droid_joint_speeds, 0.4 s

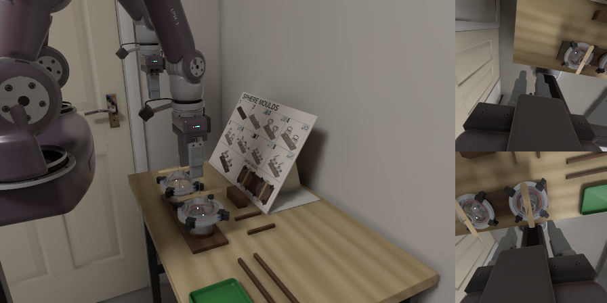R joints -25 19 20 118 2 22 21, 349 -52 194, 0 1 -100, 4 -100 -1, 60. L joints 25 3 21 113 0 42 -23, 349 322 292, 0 0 -100, 3 -100 0, 20. Torso joints 829. Base. Camera 161 -704 483, 37 86 -35, 92 -40 -1

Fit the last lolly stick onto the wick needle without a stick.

[0.73, -0.20, 0.14, 0.31, 0.01, -0.25, -0.74, 0.36, 0.00, 0.00, 0.00, 0.00, 0.00, 0.00, 0.00, 0.79, 0.000, 0.000, 0.000, 0.000]
